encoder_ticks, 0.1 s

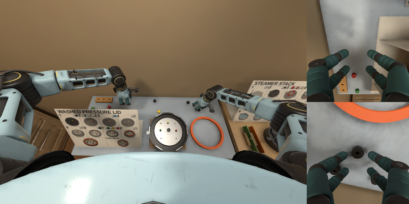R joints 56 53 -93 75 75 -51 -81, 475 -346 29, 8 3 -100, -32 95 0, 38, tips 19 -27 131, 19 27 131, -19 27 131, -19 -27 131. L joints 81 42 -107 98 79 -69 58, 460 170 156, 0 0 -100, -100 3 0, 34, tips 18 25 131, 19 -25 131, -19 -25 131, -19 25 131. Torso joints 906. Base. Head 0 60. Camera 121 -1 729, 49 0 -87, 0 -100 0
2681,2655,988,2905,2904,1472,1124,38,19,-27,131,19,27,131,-19,27,131,-19,-27,131,2971,2522,835,3165,2950,1263,2706,34,18,25,131,19,-25,131,-19,-25,131,-19,25,131,906,0,0,2048,2048,2734

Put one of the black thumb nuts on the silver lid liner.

2669,2644,987,2888,2901,1490,1116,16,19,-14,131,19,15,131,-19,15,131,-19,-15,131,2971,2522,835,3165,2950,1263,2706,34,18,26,131,19,-25,131,-19,-24,131,-19,25,131,906,0,0,2048,2048,2734
